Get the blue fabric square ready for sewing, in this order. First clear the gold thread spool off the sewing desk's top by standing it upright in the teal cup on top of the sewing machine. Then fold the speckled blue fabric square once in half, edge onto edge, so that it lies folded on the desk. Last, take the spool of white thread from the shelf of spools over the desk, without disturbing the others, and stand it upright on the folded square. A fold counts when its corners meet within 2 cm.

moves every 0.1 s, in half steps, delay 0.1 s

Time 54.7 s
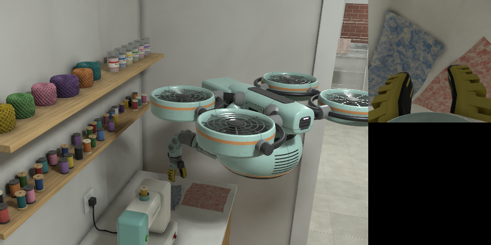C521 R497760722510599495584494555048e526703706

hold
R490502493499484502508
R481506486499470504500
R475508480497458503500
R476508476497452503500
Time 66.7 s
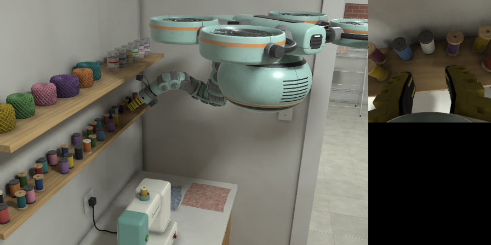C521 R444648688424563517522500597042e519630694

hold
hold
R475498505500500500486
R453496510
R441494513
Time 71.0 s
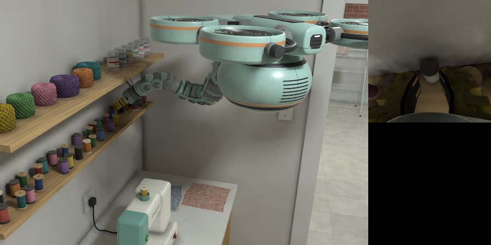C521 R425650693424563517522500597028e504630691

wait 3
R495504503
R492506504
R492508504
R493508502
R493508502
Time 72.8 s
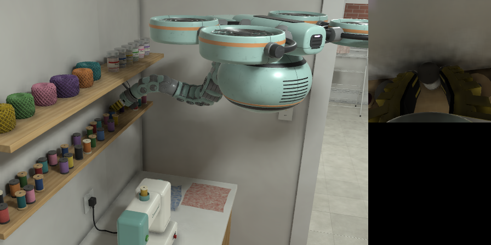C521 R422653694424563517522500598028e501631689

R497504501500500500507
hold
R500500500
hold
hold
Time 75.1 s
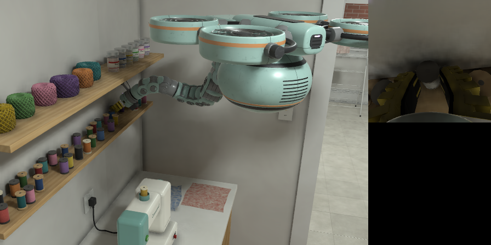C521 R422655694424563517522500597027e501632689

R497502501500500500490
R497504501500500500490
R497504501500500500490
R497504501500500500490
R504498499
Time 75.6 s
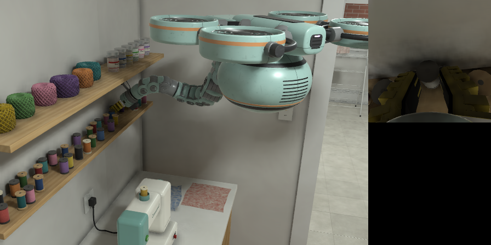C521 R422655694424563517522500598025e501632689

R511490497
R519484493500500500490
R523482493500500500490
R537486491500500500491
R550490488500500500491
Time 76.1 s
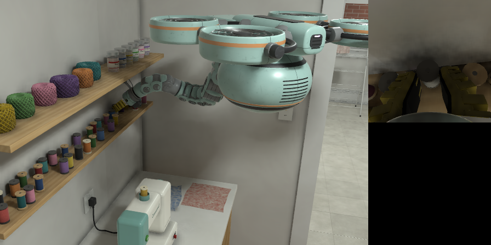C521 R426652693424563517522500597024e504631691

R568498490501492498492
R582500492499480497500
R589502499499468497500
R589504505499458497500
R579504508499458497500
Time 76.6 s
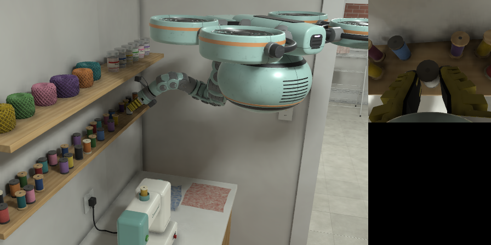C521 R445650691423563508510500599023e522631697

R565502508499464497500
R539500504498476499500
R516500501500488500500
hold
R500500500
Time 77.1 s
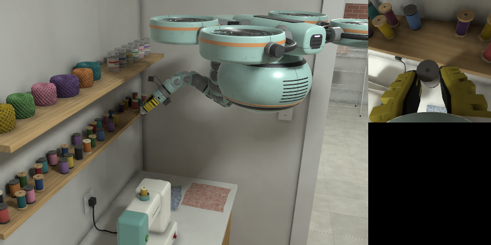C521 R459650693424564488485500599023e537631701

hold
R500504500
R500514500e500514500
R500526500e500528500
R500538500e500540500
R500548500e503546499
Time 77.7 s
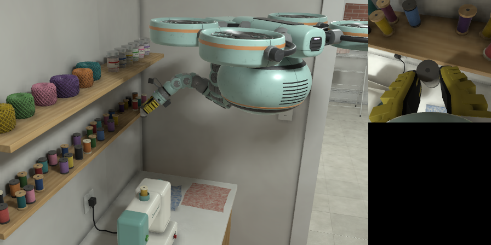C521 R459654693425565488484500599023e537634701

R500556500e503550497
R500548500e501546498
R500540500e500542500
R500538500e500540500
R500542500e500540500
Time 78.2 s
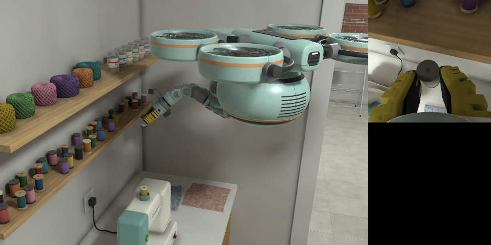C521 R459667693425565488485500599023e537646700

R500538500e500538500
R500538500e500538500
R500536500e499538502
R500542500e500542500
R498540499e500542500
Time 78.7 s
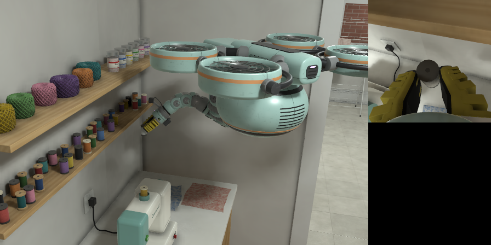C521 R459677693425565488484500599023e537657700

R500542500e500542500
R500540500e500542500
R500538500e499540502
R500526500e497534503
R500514500e497520503
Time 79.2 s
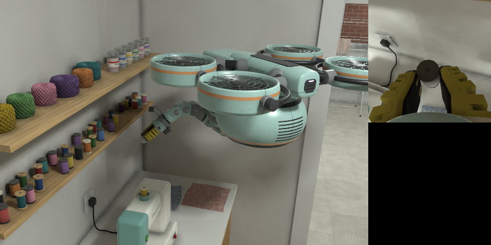C521 R459688693424564488485500599023e537668700

hold
hold
hold
hold
R502506501
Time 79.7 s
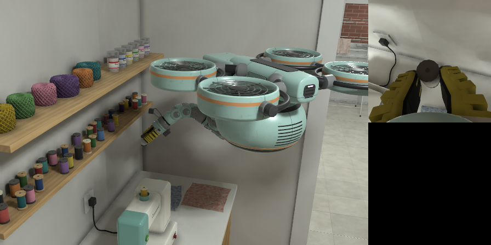C521 R459690693424564488484500599023e536671701

R506528506
R513554512499498502500
R520576517499496502500
R527592521499496502500
R533598523
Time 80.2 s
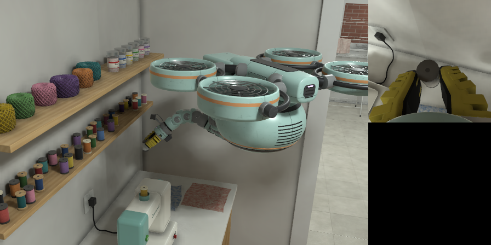C521 R461700695424564487483500599023e541676698

R537602522500498500500
R542598520502496501500
R547596517
R555594513500498500500
R559590512500498500500
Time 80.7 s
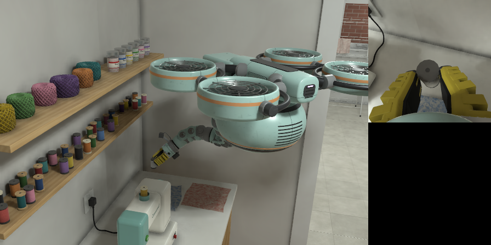C521 R471727701424563484480500598023e548689691

R563588512502498501500
R560588509502498501500
R542590507
R522592505
R502582501503500499500
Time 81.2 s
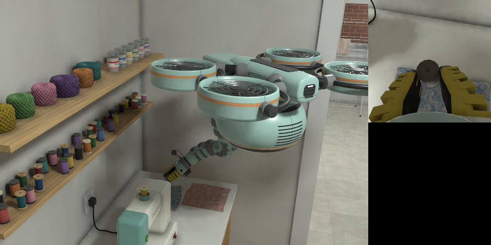C521 R486752703424562483478501598023e551700685

R492566499
R492540499
hold
R500502500
hold
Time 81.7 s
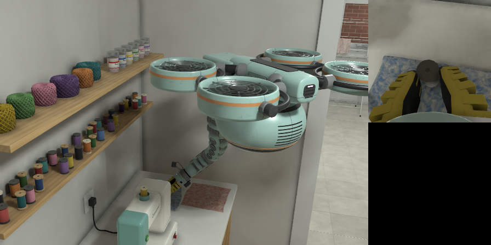C521 R486766702424563483478500598023e542705687

hold
hold
R500502500
R500506500
R500510500
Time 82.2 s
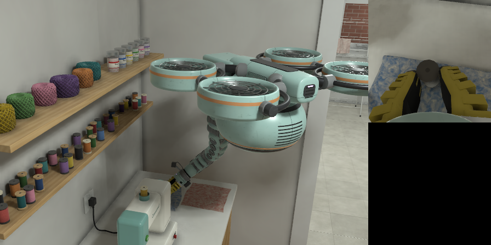C521 R486767702424563483478500597023e541705687

R500512500
R502512501
R502512501
R501512503
R499512502
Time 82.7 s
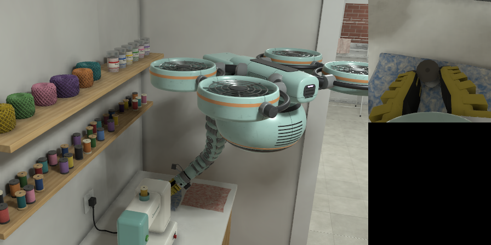C521 R486770702424563483478500597023e539705688

R500500500500500500500
hold
hold
R500500500
hold
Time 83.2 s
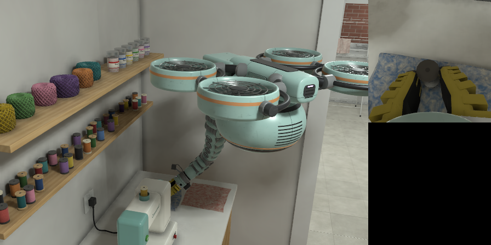C521 R486770702424563483478500597023e538705689

hold
R500500500500500500536
hold
hold
hold
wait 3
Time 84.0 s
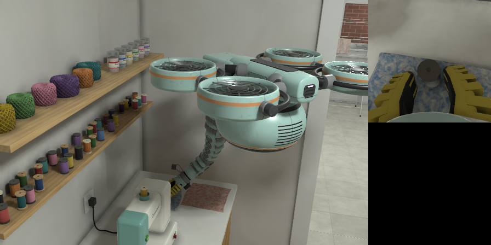C521 R486770702424563483478500597043e538705689

hold
R502500501
R506484502501500498500
R510464501
R513448500
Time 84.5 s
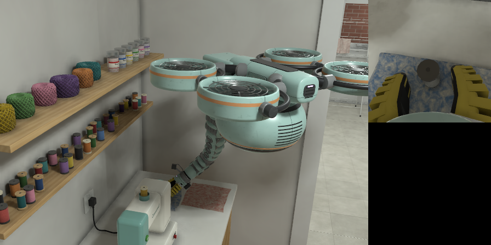C521 R486768703424563483478500598054e540705688

R513436500
R513428500e551474497
R511422499e549466505
R508422501497498501500e540466506
R508432501e532470504
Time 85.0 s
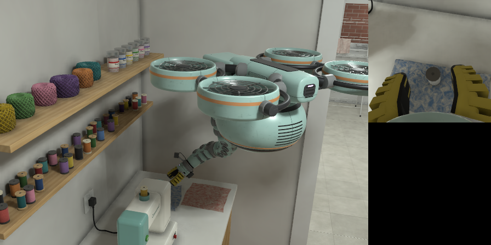C521 R490751703425564484478499598054e554699685

R504448499e522476505
R503474499
hold
hold
hold
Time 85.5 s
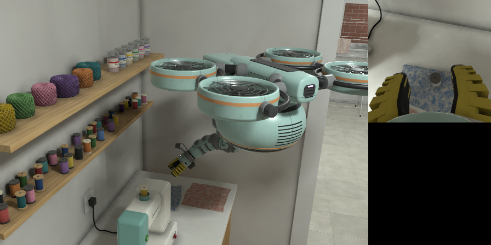C521 R491740703425563483478500597054e559694686

hold
hold
hold
hold
hold
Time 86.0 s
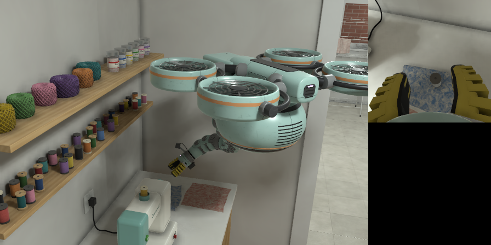C521 R491740703424563483478500597054e559694686

hold
hold
hold
hold
hold
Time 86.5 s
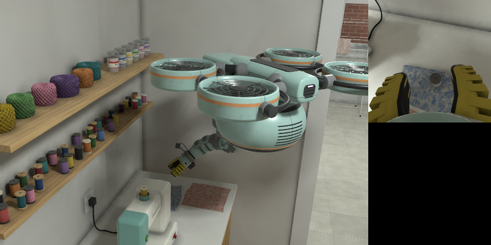C521 R491740703424563483477500597054e559694686

done
